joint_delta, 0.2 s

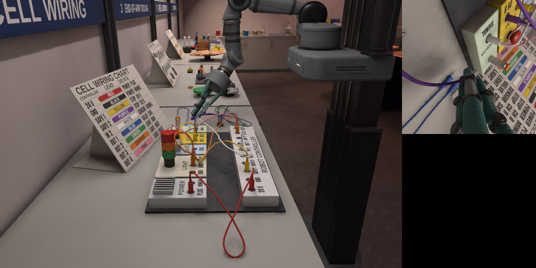R joints 93 -84 70 114 115 58 9, 513 -57 69, 54 50 -67, -36 86 35, 16. Torso joints 858. Base. Camera 459 1172 475, 3 -93 -37, -100 -2 -2

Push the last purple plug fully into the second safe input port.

R456502381565518387537493 B500500500
